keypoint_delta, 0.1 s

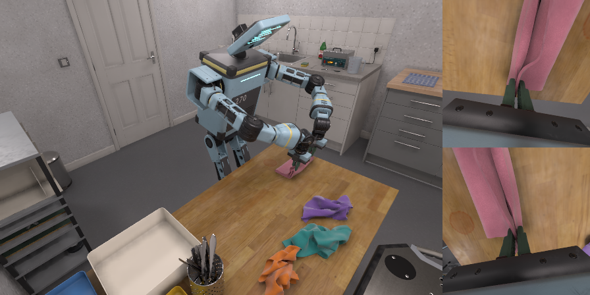R 373 837 1063, -9 99 10, 70 13 -70, 7. L 504 838 1197, -10 99 9, -71 -13 69, 7. Base. Camera 1651, -2 54 84, 100 4 0

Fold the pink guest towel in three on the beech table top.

R513527488500500499493499505 L513528487500499501493498507 B500500500
